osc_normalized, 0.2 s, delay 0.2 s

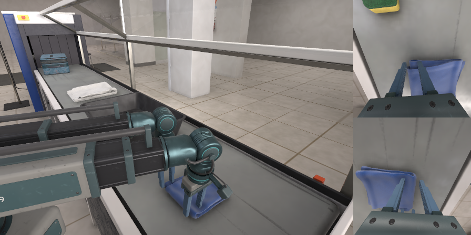R 286 -597 36, 10 10 -99, -71 71 0, 39. L 387 -501 33, 0 -1 -100, 71 -71 1, 30. Camera -139 -611 529, 90 13 -42, 13 -99 -1

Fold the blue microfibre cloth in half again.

[-0.001, 0.004, 0.008, 0.002, 0.003, 0.000, 0.02, -0.002, 0.002, 0.009, 0.000, 0.000, 0.000, 0.25]
